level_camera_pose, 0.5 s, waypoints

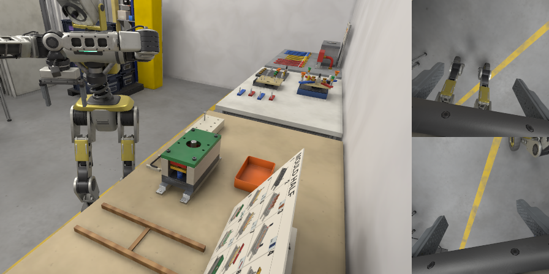R -1035 341 1063, 0 100 0, 99 0 11, 110. L -470 367 878, 0 100 0, -99 0 -11, 110. Base. Camera 1436, 3 47 88, 100 -6 0
R241585516500600500599500511110 L383592470500600500401500489110 B500500500

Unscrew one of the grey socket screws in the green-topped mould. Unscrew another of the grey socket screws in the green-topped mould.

R242585515500600500599500511110 L383592469500600500401500489110 B550505611
